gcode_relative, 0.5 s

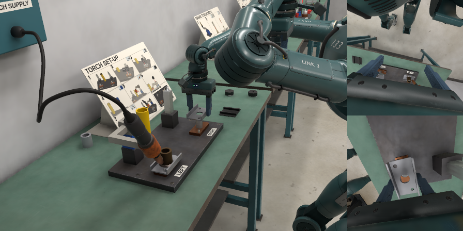R 538 -20 954, 0 0 -100, 100 -3 0, 57. L 251 142 1195, 0 0 -100, 0 100 0, 110. Base. Camera 126 1007 1460, 41 -81 -42, -90 -42 -7

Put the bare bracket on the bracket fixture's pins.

T1 G91 G1 X0.6 Y2.8 Z-12.0 A0.0 B0.0 C0.0 S47.6
